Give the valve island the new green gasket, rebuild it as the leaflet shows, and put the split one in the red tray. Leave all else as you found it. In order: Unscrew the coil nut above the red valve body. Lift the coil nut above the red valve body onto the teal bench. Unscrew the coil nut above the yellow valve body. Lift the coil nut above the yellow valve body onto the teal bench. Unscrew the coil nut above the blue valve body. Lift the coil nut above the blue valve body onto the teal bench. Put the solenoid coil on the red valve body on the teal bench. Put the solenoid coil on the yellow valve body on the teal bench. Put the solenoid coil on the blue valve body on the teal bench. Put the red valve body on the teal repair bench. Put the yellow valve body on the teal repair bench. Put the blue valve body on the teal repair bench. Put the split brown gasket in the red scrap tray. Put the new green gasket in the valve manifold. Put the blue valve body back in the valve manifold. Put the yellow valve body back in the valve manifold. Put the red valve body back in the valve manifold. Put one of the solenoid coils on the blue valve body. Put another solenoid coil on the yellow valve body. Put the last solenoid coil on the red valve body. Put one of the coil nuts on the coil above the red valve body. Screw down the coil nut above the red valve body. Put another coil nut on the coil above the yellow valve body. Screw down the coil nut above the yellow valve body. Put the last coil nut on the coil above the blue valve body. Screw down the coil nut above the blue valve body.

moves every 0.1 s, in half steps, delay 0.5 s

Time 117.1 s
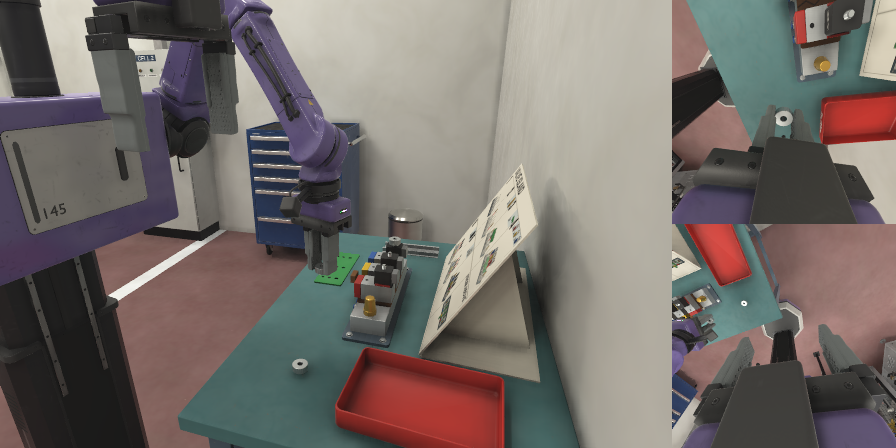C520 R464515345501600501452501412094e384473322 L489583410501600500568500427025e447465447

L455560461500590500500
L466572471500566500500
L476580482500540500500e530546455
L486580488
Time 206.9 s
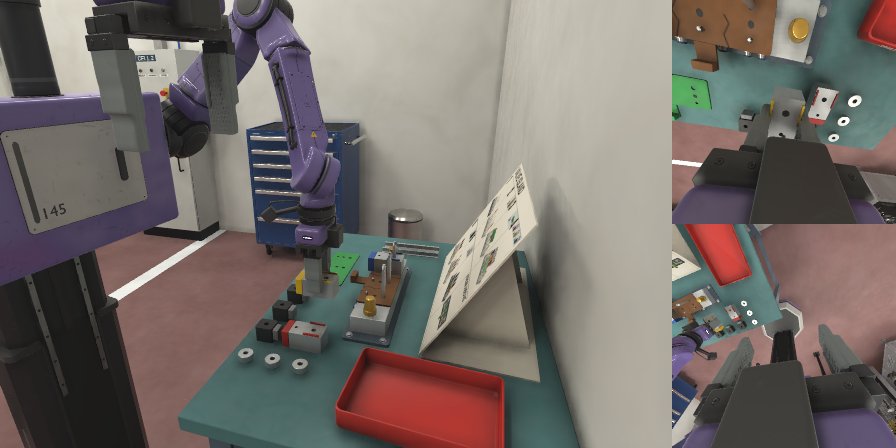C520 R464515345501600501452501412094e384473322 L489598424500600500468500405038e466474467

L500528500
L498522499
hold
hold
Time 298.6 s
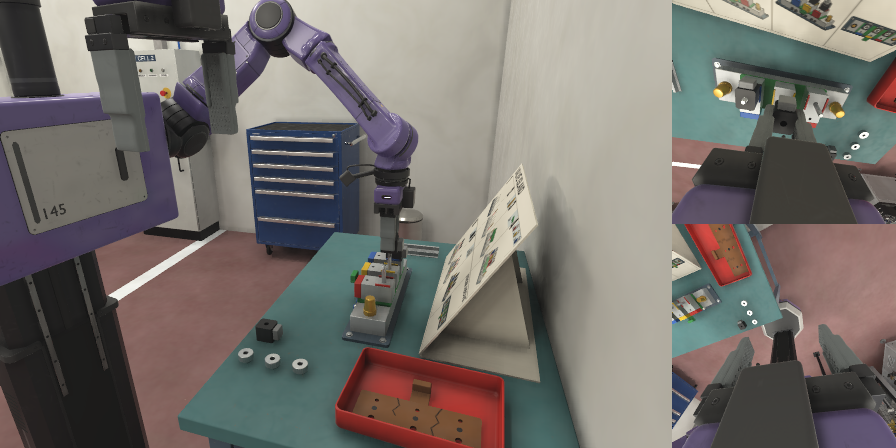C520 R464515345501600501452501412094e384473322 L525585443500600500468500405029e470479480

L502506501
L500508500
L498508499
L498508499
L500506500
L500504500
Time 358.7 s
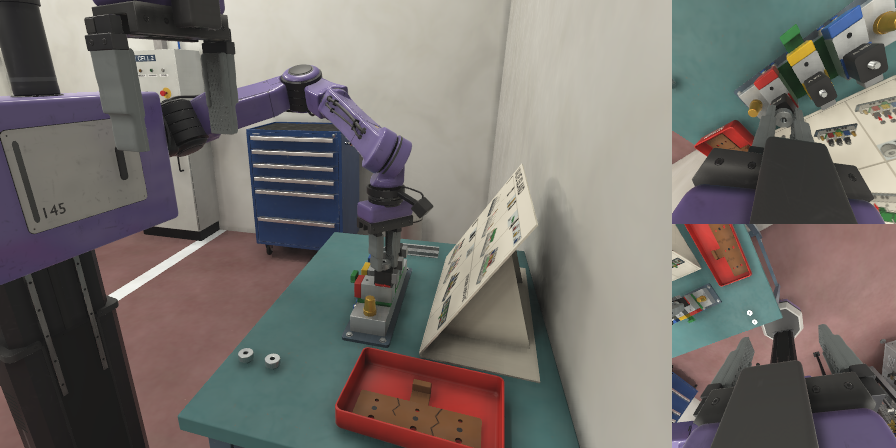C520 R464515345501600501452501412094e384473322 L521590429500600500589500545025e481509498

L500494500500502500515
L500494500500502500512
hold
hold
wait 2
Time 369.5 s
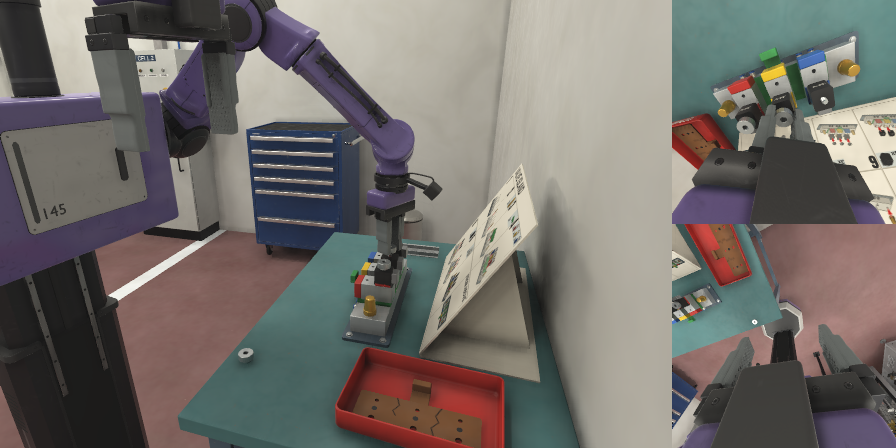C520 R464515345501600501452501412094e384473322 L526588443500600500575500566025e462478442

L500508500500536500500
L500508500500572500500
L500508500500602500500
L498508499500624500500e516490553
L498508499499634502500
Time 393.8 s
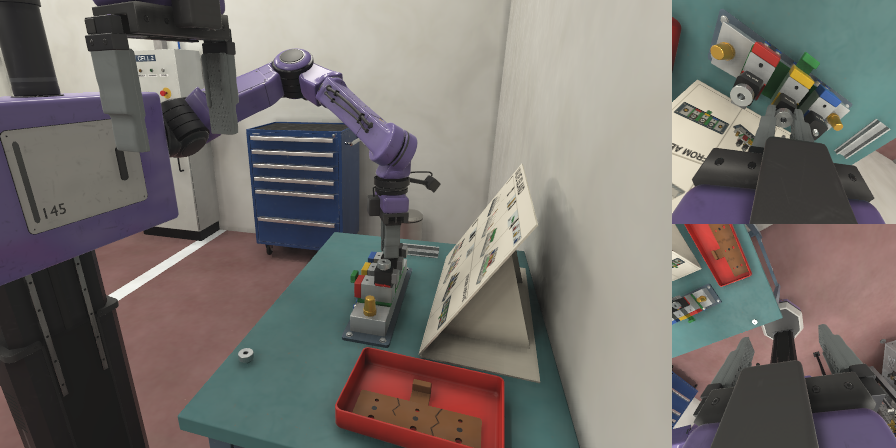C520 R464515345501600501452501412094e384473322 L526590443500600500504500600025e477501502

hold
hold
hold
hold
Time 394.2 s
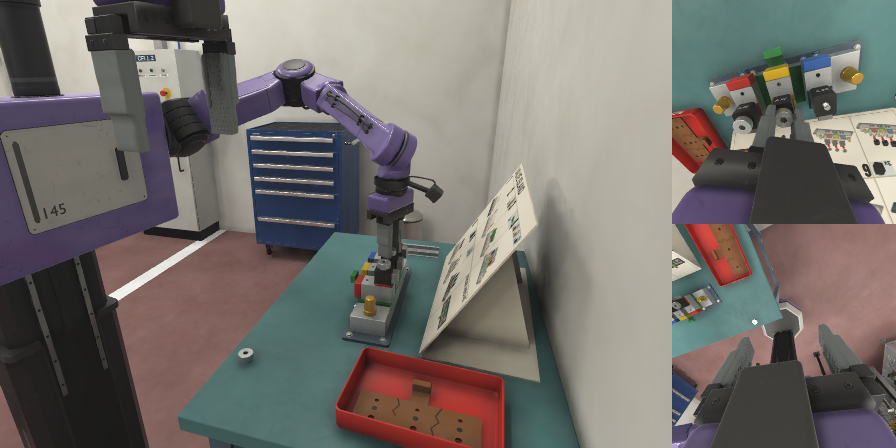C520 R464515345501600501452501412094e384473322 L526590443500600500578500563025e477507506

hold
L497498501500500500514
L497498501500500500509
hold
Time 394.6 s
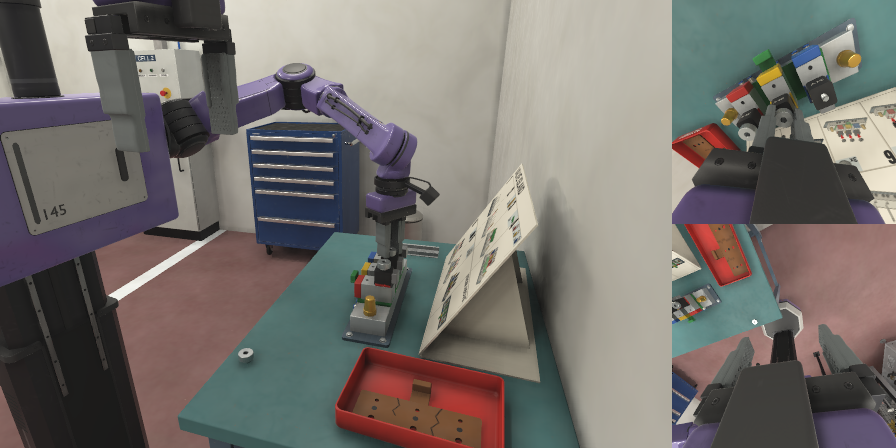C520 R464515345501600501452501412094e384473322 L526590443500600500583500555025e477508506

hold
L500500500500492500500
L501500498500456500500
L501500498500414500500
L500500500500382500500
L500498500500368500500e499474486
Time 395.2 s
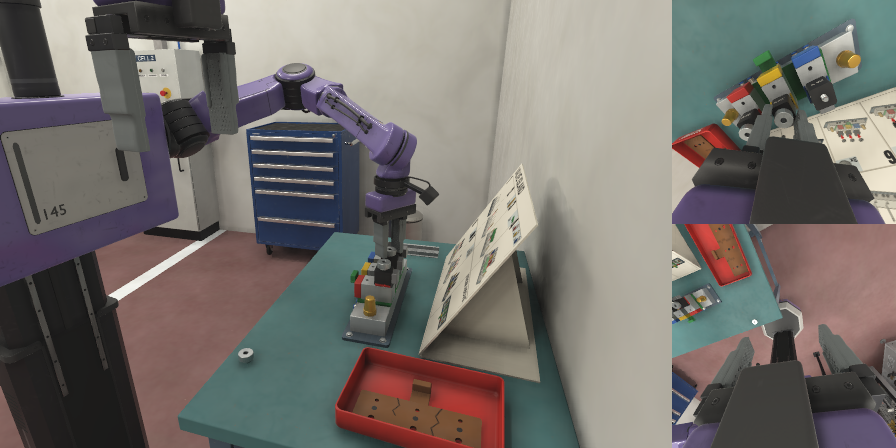C520 R464514345501600501452501412094e384473322 L526589443500600500583500555034e477508506

L500500500500364500500
L500500500500362500500
L500498500500362500500
L500498500502362501500e498464476
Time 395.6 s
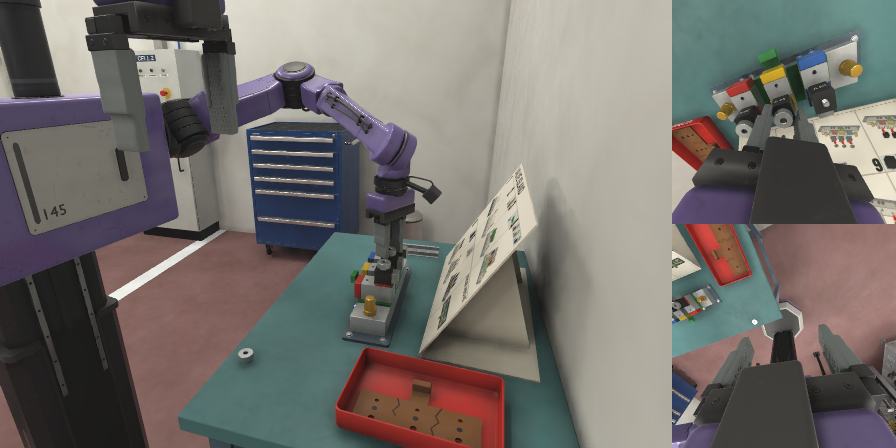C520 R464515345501600501452501412094e384473322 L526590443500600500570500571034e477507506

L498498499502362501500
L501500498502362501500
L500500500500364500500
L500498500500364500500e493460464
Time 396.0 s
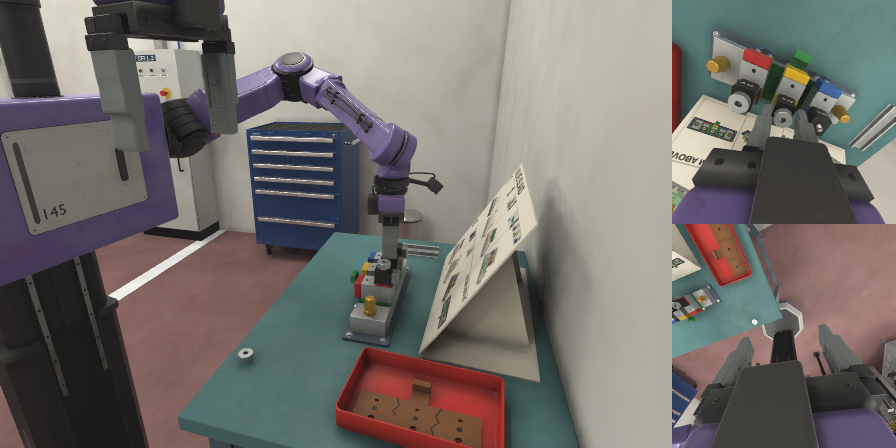C520 R464514345501600501452501412094e384473322 L526590443500600500491500600034e476500502

L497498501500364500500
L497500501500362500500
L499500502500362500500e491460451
L500500500500362500500
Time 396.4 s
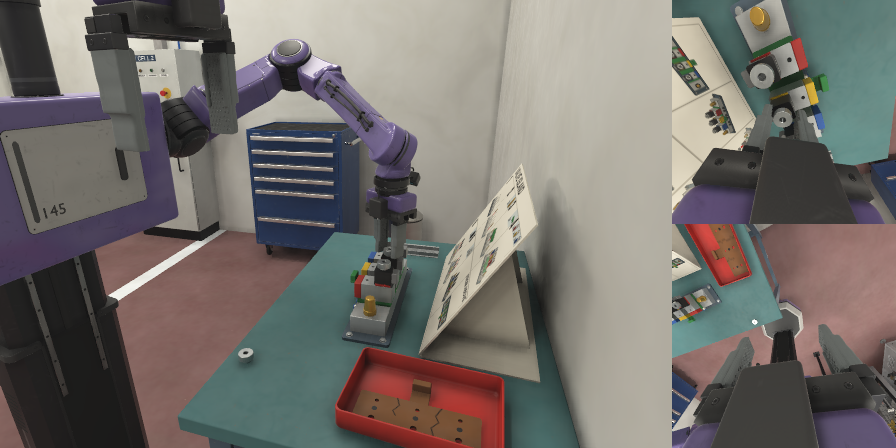C520 R464514345501600501452501412094e384473322 L526590443499600500430499571034e476496498

L500500500500364500500
L500500500500364500500
L500498500502364501500e488472440
L500498500500362500500
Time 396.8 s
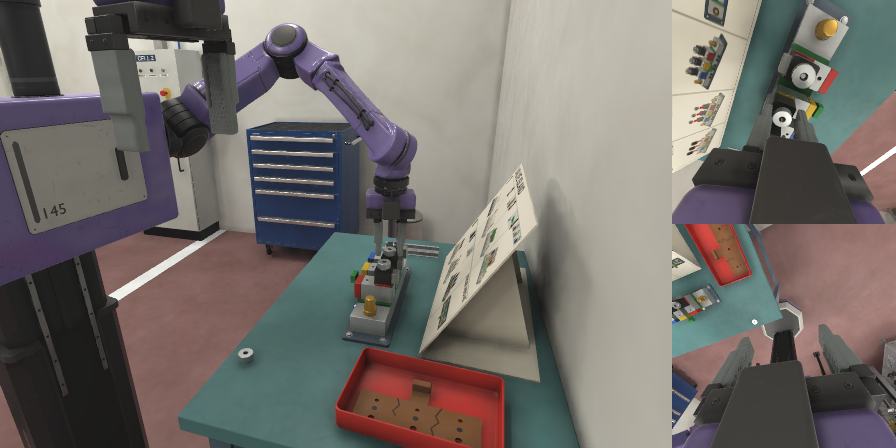C520 R464515345501600501452501412094e384473322 L525589443500600499400500490034e474487490

L500498500500362500500
L500500500500362500500
L500500500500364500500
L500500500500364500500
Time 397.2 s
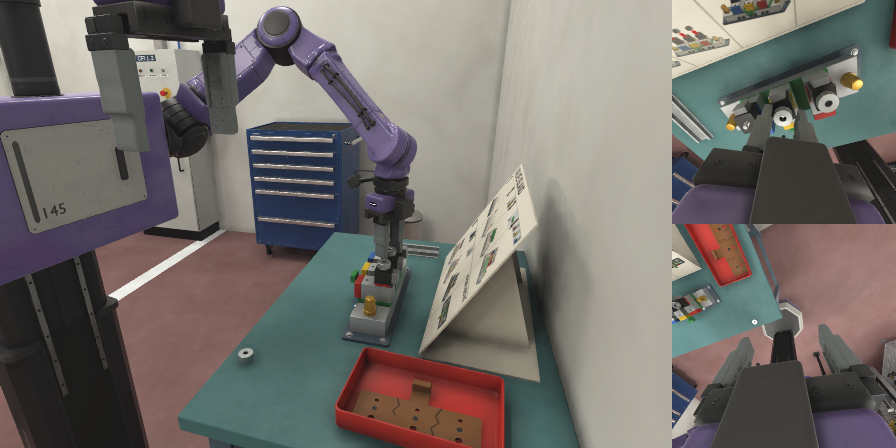C520 R464515345501600501452501412094e384473322 L525590443500600499430500429034e473482482

L500500500500364500500
L502500501500364500500e486496444
L502498501500364500500
L501498503500364500500
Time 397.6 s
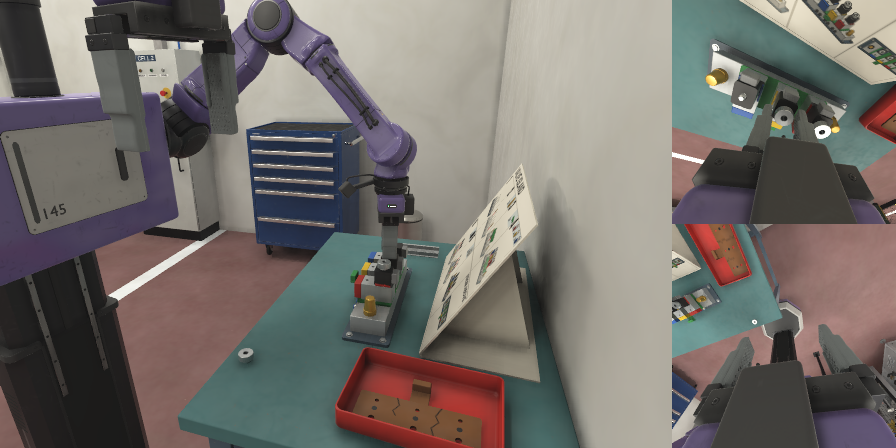C520 R464515345501600501452501412094e384473322 L525589443500600500501500400034e470478472

L500500500500362500500
L500500500500362500500
L501500498500364500500
L500500500501364498500
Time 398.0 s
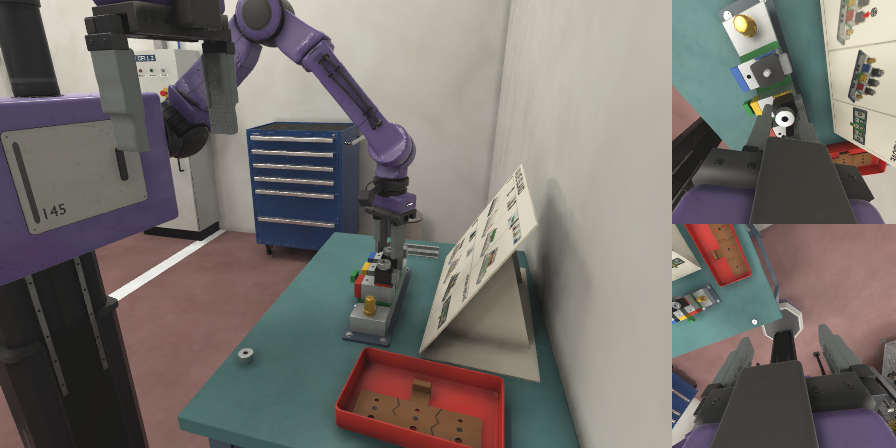C520 R464515345501600501452501412094e384473322 L525590443500600500578500438034e467476459

L500500500500364500500
L500500500500370500500
L500500500500406500500
hold
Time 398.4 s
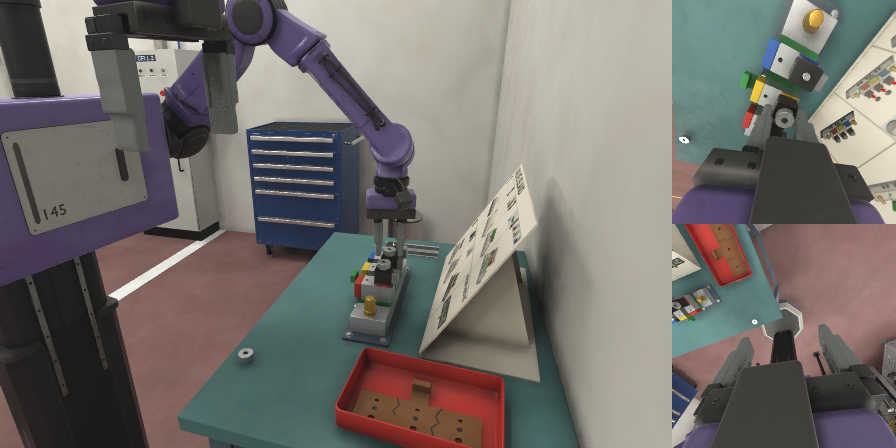C520 R464514345501600501452501412094e384473322 L526590443500600500600500502034e465477451

hold
L500500500
hold
hold
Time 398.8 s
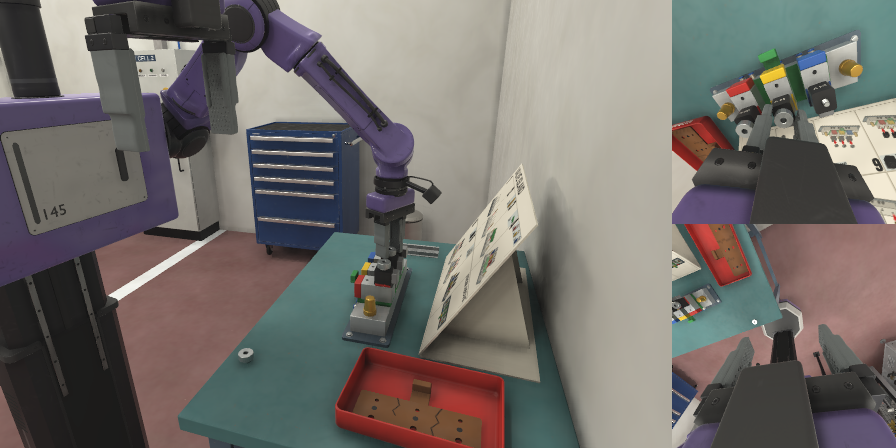C520 R464515345501600501452501412094e384473322 L526589443500600500569500572034e463479442

L500500500500500500493
hold
hold
L500500500500500500504
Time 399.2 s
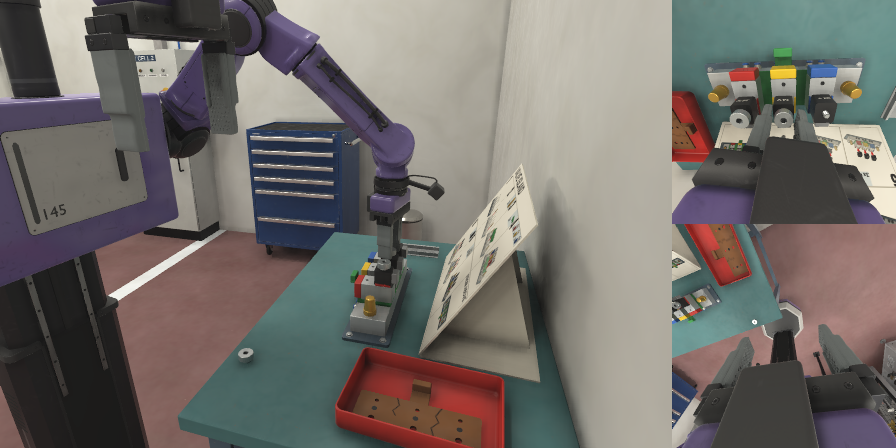C520 R464515345501600501452501412094e384473322 L526590443500600500552500586034e462480440

hold
L500498500500500500493
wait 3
L498498499500500500493
L498498499500500500504
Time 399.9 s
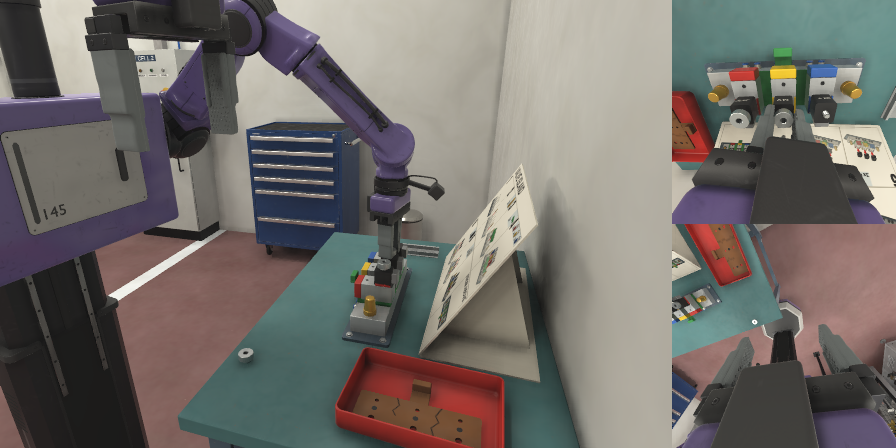C520 R464515345501600501452501412094e384473322 L526590443500600500552500586028e462480440

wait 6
L498500499500516500500
L498500499500536500500
L500502500500572500500
L500502500500606500500
L500500500500628500500e514484553
L498500499500638500500
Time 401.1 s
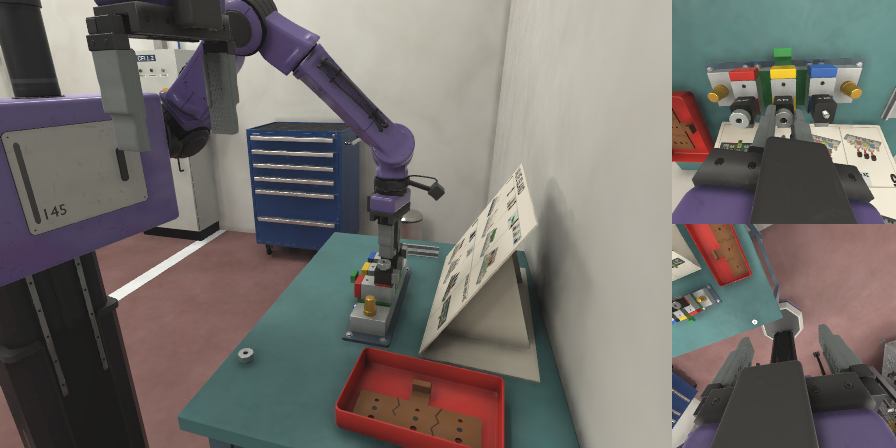C520 R464515345501600501452501412094e384473322 L526590443500600500552500586025e462480440

L498500499498640499500
L498500499497640501500
L497500498499640502500
L497500498499640502500
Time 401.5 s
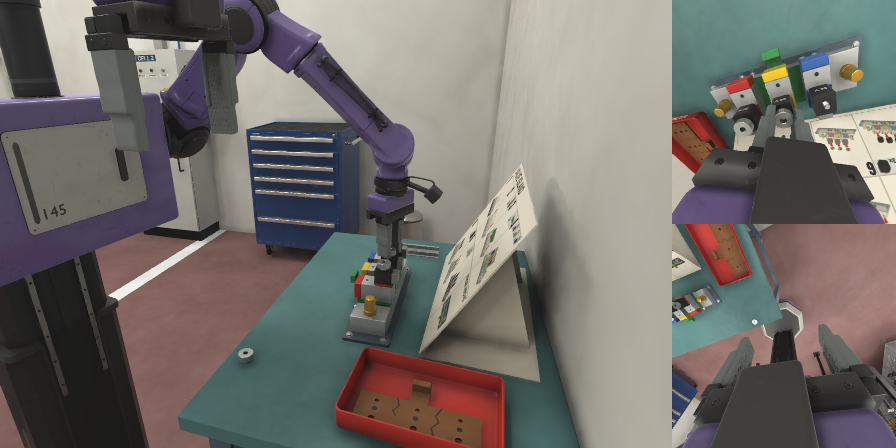C520 R464514345501600501452501412094e384473322 L526590443500600501577500564025e463479443

L497500498499642502500
L496500500499642502500
L496500500499642502500e519510573
L496500500499640502500
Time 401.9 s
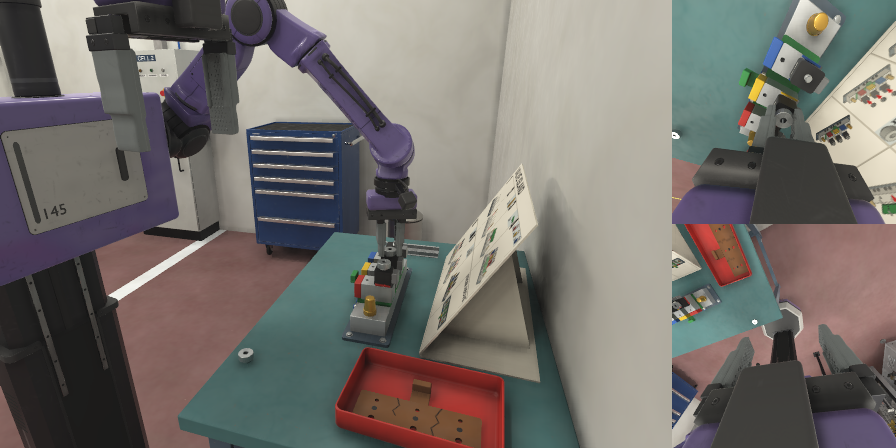C520 R464515345501600501452501412094e384473322 L526590443501600501598499480025e466477455

L496500500499640502500
L496500500499640502500
L495500502502640501500e515526571
L495500502502642501500
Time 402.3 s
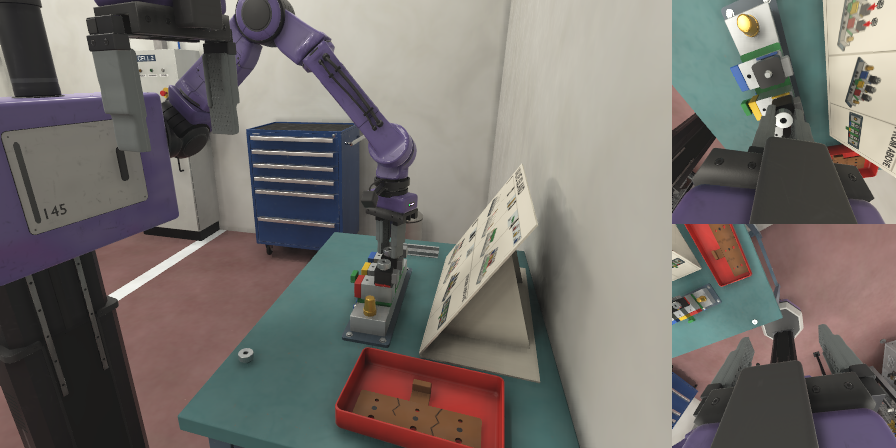C520 R464515345501600501452501412094e384473322 L526590443501600500553500415025e469477465

L496500503502642501500
L496500503499642502500
L496500503499640502500
L496500503499640502500
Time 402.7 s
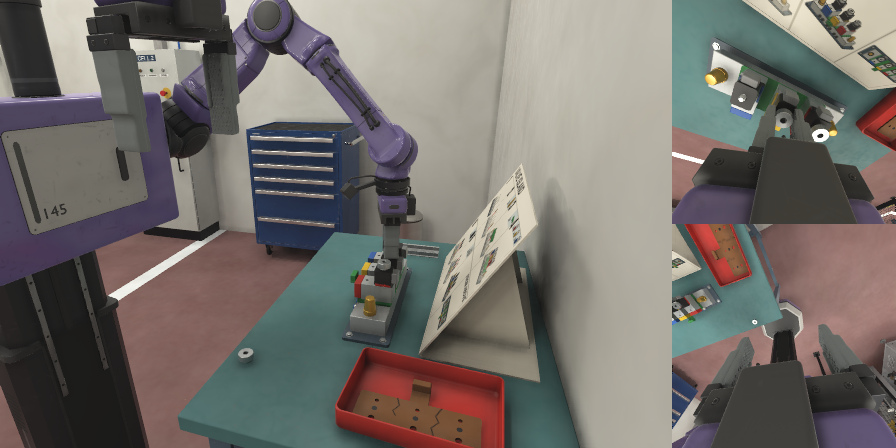C520 R464515345501600501452501412094e384473322 L526590443501600500486500401025e471479473

L496500503500640500500e512544557
L498500503500640500500
L498500503500640500500
L498500503500640500500e508548543
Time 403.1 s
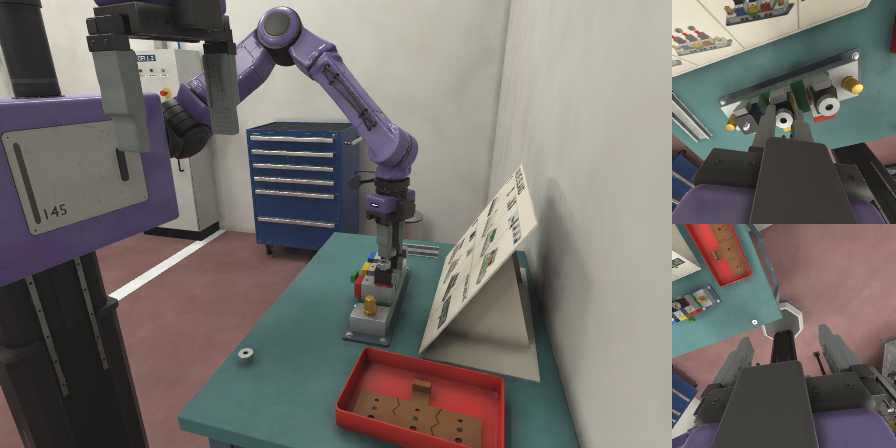C520 R464515345501600501452501412094e384473322 L526590443500600500413500451025e474485487

L498500503500640500500
L499498502500640500500
L499498502500640500500
L499498502500640500500e505540528
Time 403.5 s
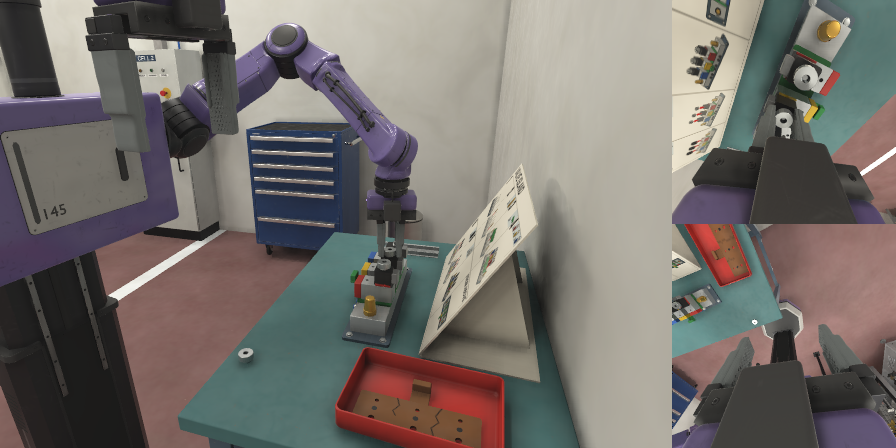C520 R464515345501600501452501412094e384473322 L526590443500600500404500529025e475492495

L499498502500642500500
L499500502500634500500
L500500500500598500500
hold
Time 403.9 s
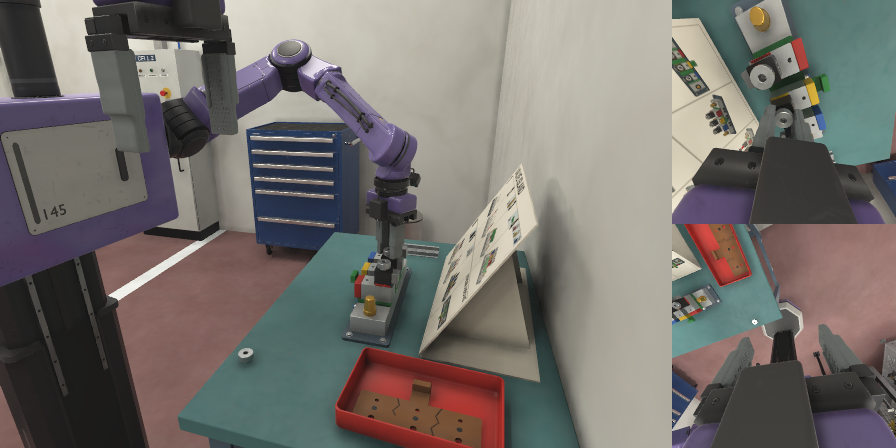C520 R464515345501600501452501412094e384473322 L526590443500600500446500584025e476498500

L500500500
hold
hold
hold
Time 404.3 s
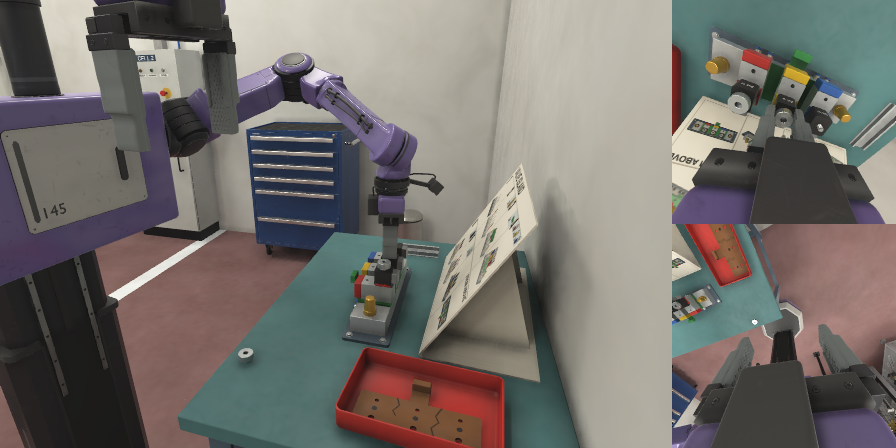C520 R464515345501600501452501412094e384473322 L526590443500600500530500595025e477504504

L500500500500518500500
L500500500500532500500
L500500500500544500500
L499500502500544500500
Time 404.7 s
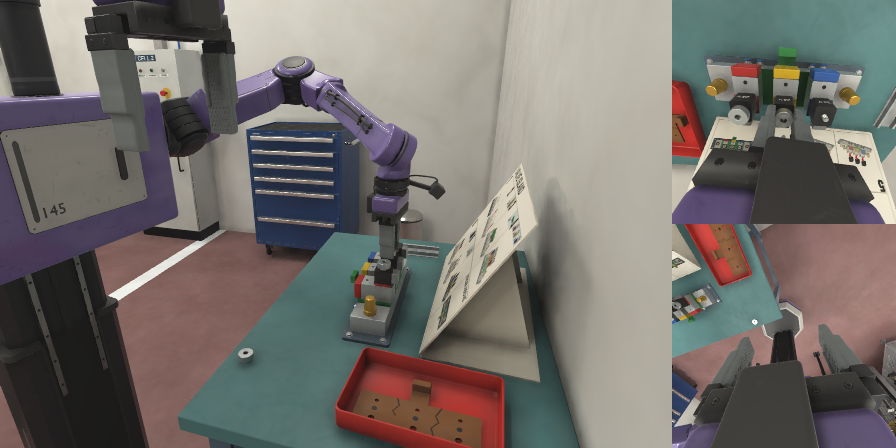C520 R464515345501600501452501412094e384473322 L526590443500600501543500590025e477505504

L497500501500532500500
hold
L500500500
hold
hold
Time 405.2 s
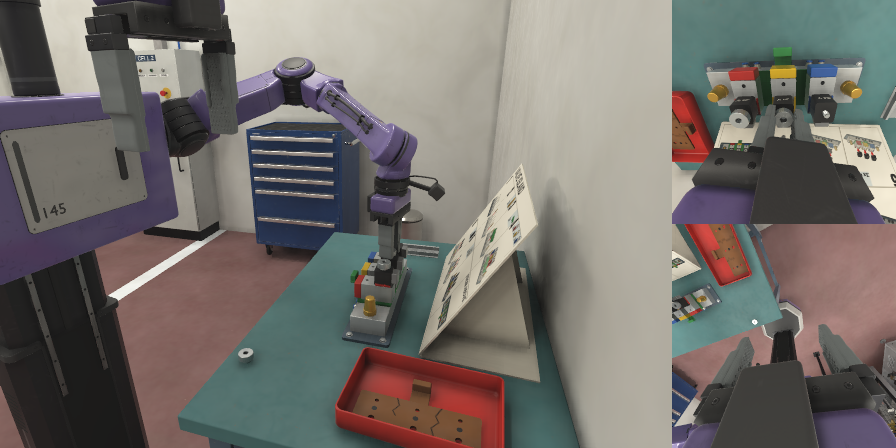C520 R464515345501600501452501412094e384473322 L526590443500600501554500584025e477505505

L500500500500516500500
L500500500500530500500
L500500500500542500500
L500500500500542500500e500516509
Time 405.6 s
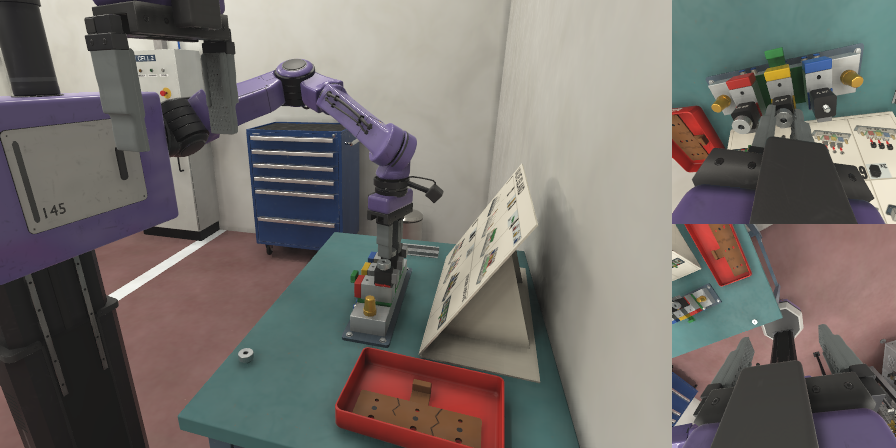C520 R464514345501600501452501412094e384473322 L526590443500600501565500576025e477506505

L500500500500532500500
hold
hold
hold
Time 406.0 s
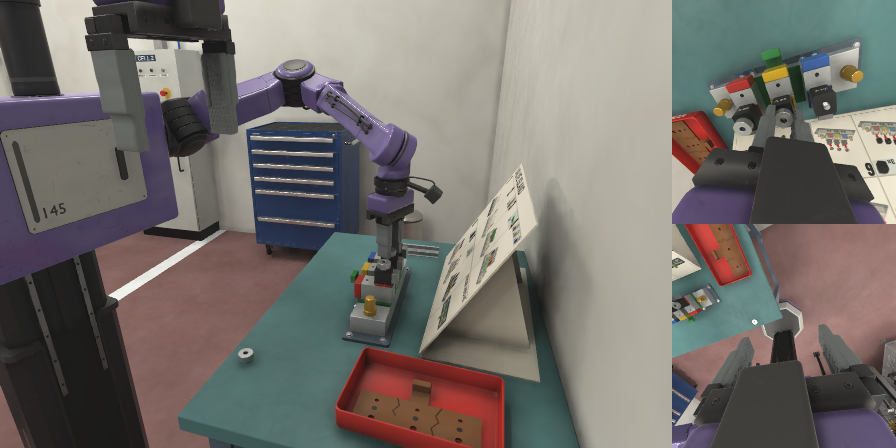C520 R464515345501600501452501412094e384473322 L526590443500600501572500569025e477506505

hold
L498496499
L498492499
hold
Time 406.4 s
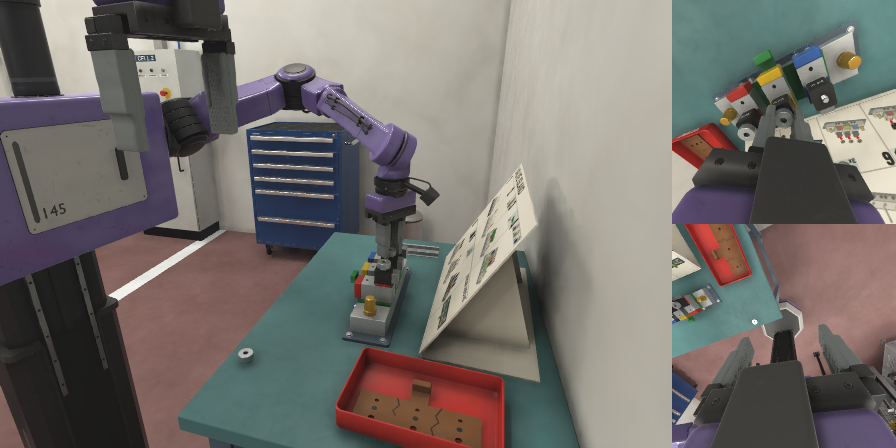C520 R464514345501600501452501412094e384473322 L526590443500600501582500557025e477508506

hold
hold
L498494499
L498496499500502500514
L498496499500502500512
